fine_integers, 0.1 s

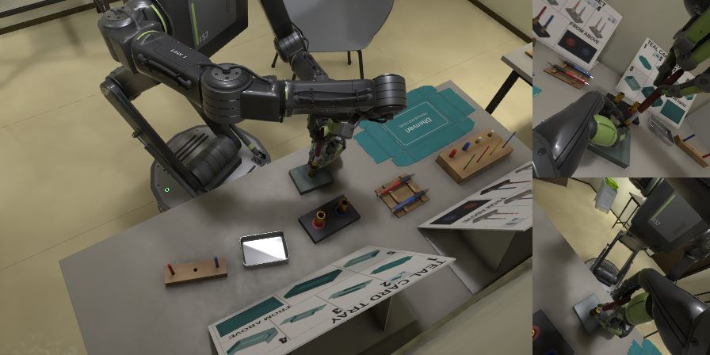R 484 -81 920, 0 0 -100, -100 5 0, 4, tips 14 36 124, 24 54 125, 6 56 126, -10 43 56, -22 42 51. L 483 -75 808, 1 -95 -31, -100 0 0, 0, tips 16 -37 124, 16 -57 125, 6 -45 63, -10 -43 56, -22 -42 51. Base. Camera 714 -633 1640, -31 45 -84, 80 60 3
48406,-8103,91952,21574,-22788,-47,415,1386,3581,12387,2393,5416,12520,592,5576,12552,-973,4260,5558,-2175,4176,5112,48325,-7533,80783,14420,-14407,10475,0,1573,-3718,12406,1636,-5732,12480,605,-4464,6283,-1025,-4284,5594,-2196,-4182,5099,0,0,0

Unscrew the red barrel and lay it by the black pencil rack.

48335,-8157,92843,21584,-22788,-45,0,1521,4614,12076,2292,4816,12320,579,5144,12373,-1068,4229,5571,-2111,4102,5138,48333,-7528,80755,14420,-14408,10482,58,1722,-4914,12006,1794,-4682,12106,597,-4460,6320,-1059,-4228,5630,-2132,-4137,5110,-4,-3,1
